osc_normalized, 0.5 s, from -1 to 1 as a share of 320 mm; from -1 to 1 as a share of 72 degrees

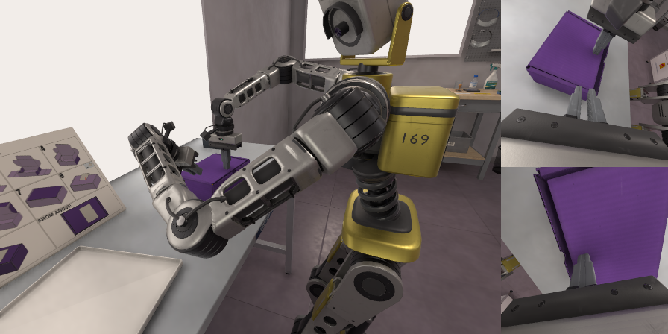R 466 -55 86, 0 0 -100, 100 -2 0, 0. L 479 101 128, -4 -72 -69, -99 -9 15, 12. Base. Camera 10 643 438, 42 -82 -40, -90 -44 -3

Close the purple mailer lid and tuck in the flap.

[0.000, 0.000, 0.000, 0.000, 0.000, 0.000, 1.00, 0.101, 0.042, 0.081, 0.311, -0.015, 0.005, 1.00, 0.000, 0.000, 0.000]
